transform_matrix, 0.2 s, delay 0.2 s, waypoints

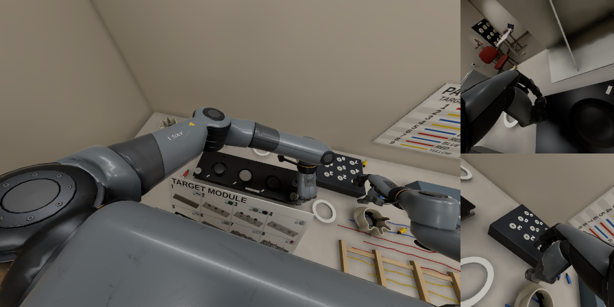R 451 -399 106, 0 1 -100, 100 2 0, 52, tips 17 12 124, 27 81 124, 6 81 125, -13 40 67. L 381 -176 59, 0 -1 -100, 91 40 0, 16, tips 17 -24 124, 25 -68 125, 6 -44 69, -13 -41 61. Base. Head 17 57. Camera 117 20 686, 52 16 -84, 29 -96 0
right matrix: -0.024 1.000 0.000 0.451 1.000 0.024 0.006 -0.399 0.006 0.000 -1.000 0.106; gripper: 0.052; thumb: 0.017 0.012 0.124; index: 0.027 0.081 0.124; middle: 0.006 0.081 0.125; ring: -0.013 0.040 0.067
left matrix: -0.405 0.914 -0.002 0.381 0.914 0.405 -0.007 -0.176 -0.005 -0.005 -1.000 0.059; gripper: 0.016; thumb: 0.017 -0.024 0.124; index: 0.025 -0.068 0.125; middle: 0.006 -0.044 0.069; ring: -0.013 -0.041 0.061
base: 0.000 0.000 0.000
head: 0.299 1.000

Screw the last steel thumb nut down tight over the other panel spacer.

right thumb: 0.017 0.013 0.124; ring: -0.013 0.040 0.068
left matrix: -0.033 0.999 0.001 0.381 0.999 0.033 0.000 -0.177 0.000 0.001 -1.000 0.059; gripper: 0.000; thumb: 0.017 -0.027 0.123; index: 0.025 -0.063 0.124
head: 0.289 0.997
